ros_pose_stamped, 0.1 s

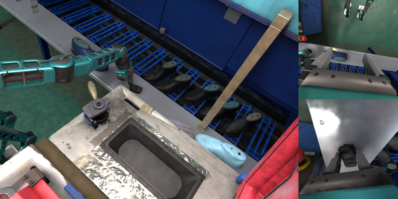R 634 -431 16, 11 -31 -94, 94 33 0, 48. L 407 -47 353, 0 0 -100, 0 100 0, 94. Camera 24 -863 860, 57 27 -78, 61 -77 18
right_pose: {position: {x: 0.6335, y: -0.4310, z: 0.0160}, orientation: {x: 0.571, y: 0.804, z: -0.097, w: 0.136}}
right_gripper: {position: 0.0475}
left_pose: {position: {x: 0.4068, y: -0.0469, z: 0.3529}, orientation: {x: 0.000, y: 1.000, z: -0.001, w: 0.001}}
left_gripper: {position: 0.0940}

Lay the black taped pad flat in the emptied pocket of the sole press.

right_pose: {position: {x: 0.6341, y: -0.4318, z: 0.0190}, orientation: {x: 0.571, y: 0.804, z: -0.096, w: 0.136}}
right_gripper: {position: 0.0377}
left_pose: {position: {x: 0.4071, y: -0.0471, z: 0.3528}, orientation: {x: 0.000, y: 1.000, z: -0.001, w: 0.001}}
